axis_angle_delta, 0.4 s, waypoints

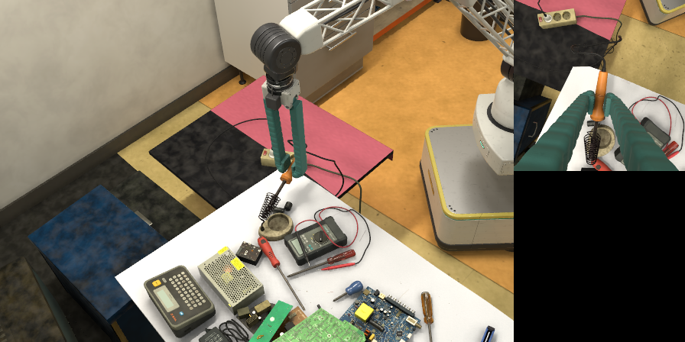R 882 511 125, -3 -4 -100, -87 49 0, 20. Camera 819 1597 1275, 10 -68 -73, -99 -4 -10

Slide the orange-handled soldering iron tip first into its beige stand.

position: 1.4 2.6 -0.5; rotation: 0.32 -0.32 -0.89 0.6; gripper: 0.0
